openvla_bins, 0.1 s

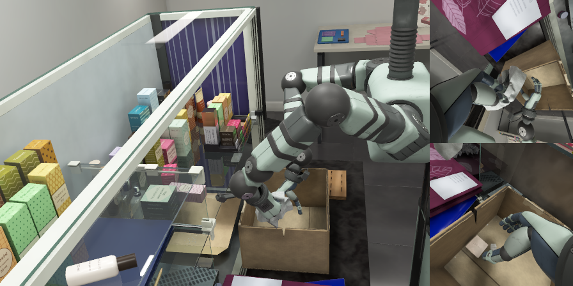R 245 239 1451, 29 96 2, -94 27 22, 66, tips 13 0 104, 18 79 105, 3 79 105, -10 79 102. L 149 167 1233, 20 -13 97, -56 -83 1, 0, tips 7 -40 102, 18 -38 104, 3 -47 109, -10 -38 103. Base. Camera 1093, -11 -88 -46

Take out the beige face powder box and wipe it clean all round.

133 145 132 128 128 128 210 128 128 128 128 128 128 128 128 128 128 128 128 128 128 128 128 128 128 0 128 128 128 128 128 128 128 128 128 128 128 128 128 128 128
